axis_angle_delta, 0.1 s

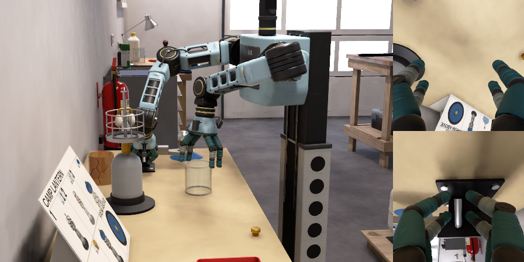R 462 -203 60, -7 -57 -82, 99 -16 3, 21, tips 18 -19 131, 19 18 131, -19 19 131, -19 -19 131. L 364 250 166, 13 10 -99, -60 80 0, 99, tips 19 58 131, 19 -57 131, -19 -57 132, -19 57 131. Base. Camera 783 1776 614, -25 -94 -22, -97 26 0

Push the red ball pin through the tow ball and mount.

right position: 0.2 1.1 2.5; rotation: -0.99 0.08 -0.10 0.1; gripper: 2.1; thumb: 0.0 0.0 0.0; index: 0.0 0.0 0.0; middle: 0.0 0.0 0.0; ring: 0.0 -0.1 0.0
left position: 0.0 0.0 0.0; gripper: 9.9; thumb: 0.0 -0.1 0.0; index: 0.0 0.1 0.0; ring: 0.0 0.0 0.0
base: 0.0 0.0 0.0
